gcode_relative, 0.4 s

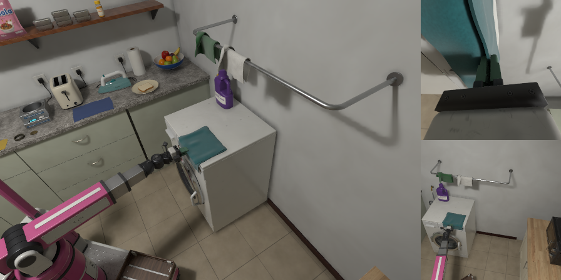R 435 722 861, 70 71 -9, 7 7 100, 5. Camera 915 -167 1860, -24 69 -68, 96 25 -9

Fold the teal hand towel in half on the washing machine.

G91 G1 X1.2 Y1.2 Z3.8 A-5.8 B5.9 C-0.3 S6.6
